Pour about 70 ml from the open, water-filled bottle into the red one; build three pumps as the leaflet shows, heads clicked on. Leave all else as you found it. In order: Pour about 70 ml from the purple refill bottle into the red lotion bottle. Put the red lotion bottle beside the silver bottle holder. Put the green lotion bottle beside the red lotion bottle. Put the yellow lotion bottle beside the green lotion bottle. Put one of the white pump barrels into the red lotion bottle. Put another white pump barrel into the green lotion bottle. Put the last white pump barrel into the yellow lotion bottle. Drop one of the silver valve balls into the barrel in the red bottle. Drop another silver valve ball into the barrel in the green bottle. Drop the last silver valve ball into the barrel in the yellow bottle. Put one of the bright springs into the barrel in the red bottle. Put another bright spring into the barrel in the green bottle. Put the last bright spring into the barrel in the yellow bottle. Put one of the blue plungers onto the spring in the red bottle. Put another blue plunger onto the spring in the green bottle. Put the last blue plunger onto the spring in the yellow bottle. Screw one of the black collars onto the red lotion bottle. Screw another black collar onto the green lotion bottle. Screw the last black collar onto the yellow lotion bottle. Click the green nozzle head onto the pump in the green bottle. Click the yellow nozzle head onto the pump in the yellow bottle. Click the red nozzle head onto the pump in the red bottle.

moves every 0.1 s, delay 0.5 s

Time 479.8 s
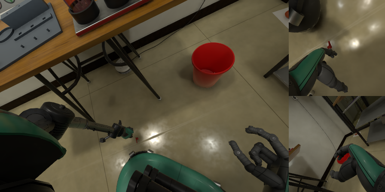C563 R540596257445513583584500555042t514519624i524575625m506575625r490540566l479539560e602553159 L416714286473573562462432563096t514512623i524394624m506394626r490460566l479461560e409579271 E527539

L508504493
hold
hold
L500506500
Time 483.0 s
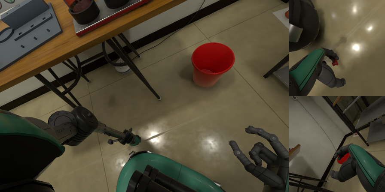C563 R540596257445513583583500555042t514519624i524575625m506575625r490540566l479539560e602553159 L427723276486578561482437576061t515492624i524417625m506415625r490460566l479461560e424587269 E527539

Lt501495499i500503499m500504499l500500499
Lt501487497i499507498m500507498r500500497l500500497
Lt501483496i499509498m500509497l501500497
Lt499504501i500497501m501498501r500500501l500500501
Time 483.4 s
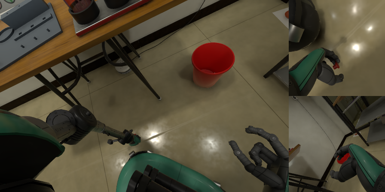C563 R540596257445513583583500555042t514519624i524575625m506575625r490540566l479539560e602553159 L427723276486578561482437575035t515479624i524428625m506429625r490460566l479461560e423586269 E527539

Lt499508502i500499502m501497502
Li500501501l500500502
hold
Li500506500
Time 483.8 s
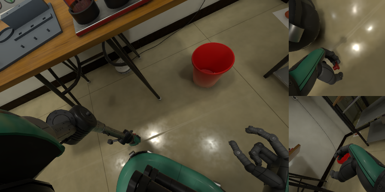C563 R540596257445513583583500555042t514519624i524575625m506575625r490540566l479539560e602553159 L427723276486578561482437575028t515474624i524432625m506432625r490460566l478461559e423586269 E527539

Li500505500
Li500505500
Li500506500
Li500505500
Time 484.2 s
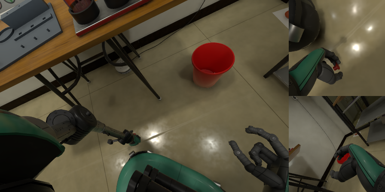C563 R540596257445513583583500555042t514519624i524575625m506575625r490540566l479539560e602553159 L427723276486578561482437575025t515474624i523435626m507433625r490460566l478461559e423586269 E527539

Li500506500
Lt500498500i500502499m500501499
Lt501495499i500502499m499503499r500500498l500500499
Lt500496500i500503500m500505500r500500501l501500500
